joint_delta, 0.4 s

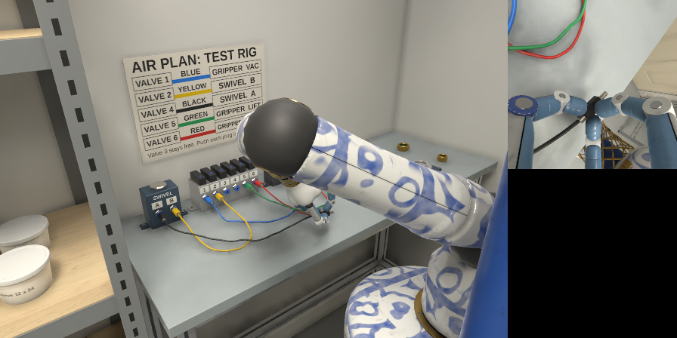R joints -78 59 -73 115 27 52 142, 443 32 46, 3 -58 -82, -85 -44 29, 12, tips 0 -15 132, 10 6 131, -11 8 132. Torso joints 519. Base. Camera -224 462 532, 85 -32 -41, -37 -93 -5

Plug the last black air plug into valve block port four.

R499499499496497503498488t500506496i499499500m506491493 B500500500
